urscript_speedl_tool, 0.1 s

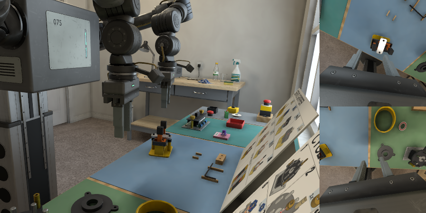R -81 181 526, 0 100 0, -20 0 -98, 40. L 29 182 852, 0 100 0, -18 0 -98, 60. Base. Camera 361, 1 23 97, 100 -4 0

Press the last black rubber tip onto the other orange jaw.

speedl(in_tool([0.000, 0.000, 0.000, 0.00, 0.00, 0.00]), a=5) # right
rq_move(162) # right
speedl(in_tool([0.014, -0.130, -0.032, 0.00, 0.00, 0.00]), a=5) # left
rq_move(115) # left
set_base([0.000, 0.000, 0.00])
